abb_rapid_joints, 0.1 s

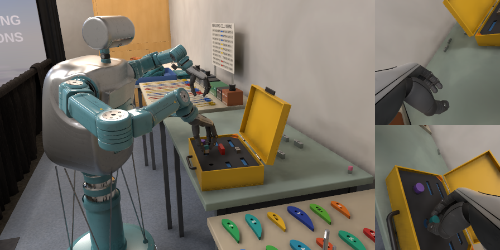R joints 92 46 -82 119 59 -63 25, 518 -112 892, 14 -11 -99, 66 75 1, 12, tips 15 31 124, 21 59 125, 3 58 125. L joints 111 90 -81 139 75 -77 51, 423 334 982, 0 0 -100, -100 0 0, 30, tips 15 -24 124, 21 -69 125, 4 -69 125. Torso joints 211. Base. Camera 684 -1172 1347, -20 92 -33, 98 20 -5
T_ROB_R: MoveAbsJ [91.7,45.9,-81.9,119.3,59.2,-63.4,25.5], vmax, fine, tool0;
T_ROB_R: g_MoveTo 12.4;
T_ROB_R: Set_thumb [14.9,30.7,124.3];
T_ROB_R: Set_index [21.4,58.5,125.2];
T_ROB_R: Set_middle [3.5,57.6,124.9];
T_ROB_L: MoveAbsJ [111.0,89.7,-81.4,139.1,74.9,-77.3,51.2], vmax, fine, tool0;
T_ROB_L: g_MoveTo 29.7;
T_ROB_L: Set_thumb [15.2,-24.3,124.1];
T_ROB_L: Set_index [21.3,-68.8,125.3];
T_ROB_L: Set_middle [4.2,-69.3,124.9];
Set_torso [211.3];
Set_base [0.0,0.0,0.0];

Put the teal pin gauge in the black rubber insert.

T_ROB_R: MoveAbsJ [90.9,45.8,-82.1,119.3,58.4,-62.9,25.8], vmax, fine, tool0;
T_ROB_R: g_MoveTo 0.0;
T_ROB_R: Set_thumb [15.3,40.1,121.4];
T_ROB_R: Set_index [20.3,52.5,123.2];
T_ROB_R: Set_middle [3.8,54.5,123.5];
T_ROB_L: g_MoveTo 29.6;
T_ROB_L: Set_thumb [14.9,-24.6,123.9];
T_ROB_L: Set_index [21.3,-68.7,125.3];
